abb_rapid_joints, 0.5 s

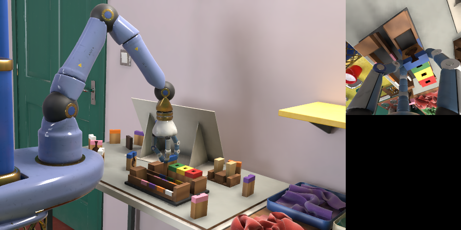R joints -7 25 -33 125 22 33 18, 407 -145 115, 3 -4 -100, 50 -86 5, 35, tips 0 -8 146, 52 30 148, -7 4 148. Torso joints 574. Base. Camera -635 -1109 574, 73 65 -20, 68 -74 6
MoveAbsJ [-7.3,24.9,-33.3,125.2,22.0,32.8,18.0], vmax, fine, tool0;
g_MoveTo 34.8;
Set_thumb [0.0,-7.9,146.5];
Set_index [52.0,30.2,147.9];
Set_middle [-6.9,4.3,147.6];
Set_torso [574.2];
Set_base [0.0,0.0,0.0];

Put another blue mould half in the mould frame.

MoveAbsJ [-5.1,27.4,-30.9,125.5,24.5,30.1,15.8], vmax, fine, tool0;
g_MoveTo 20.1;
Set_thumb [0.0,-4.9,145.1];
Set_index [43.4,25.3,148.1];
Set_middle [-2.5,4.7,145.8];
Set_base [0.0,-0.2,0.0];
